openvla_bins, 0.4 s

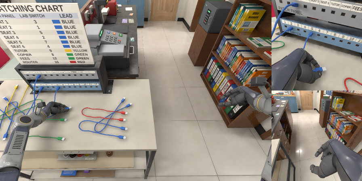R 371 43 555, -45 37 81, 53 -62 58, 15, tips 15 25 124, 15 68 125, 6 43 74, -10 40 66, -22 39 59. L -424 111 790, 59 20 78, 55 61 -57, 0, tips 15 -36 124, 16 -59 126, 6 -44 70, -10 -40 62, -21 -40 56. Base. Head 0 47. Camera 1495, 0 -68 -73

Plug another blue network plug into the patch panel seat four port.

128 128 128 128 128 128 40 128 128 128 128 128 128 128 128 128 128 128 128 128 128 128 128 122 122 128 128 128 0 127 134 131 127 122 132 128 128 126 128 127 126 127 128 126 128 128 128 128 128
